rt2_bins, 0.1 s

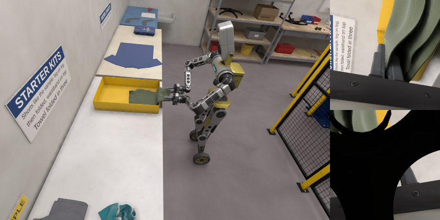R 487 -55 929, 99 12 -7, 7 0 100, 36. L 506 64 924, 99 -12 -7, -7 0 -100, 4. Base. Camera 645 1373 2010, -8 -72 -68, -99 2 11

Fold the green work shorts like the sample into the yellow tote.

0 126 127 128 128 128 128 172 128 128 128 128 128 128 244 128 128 128
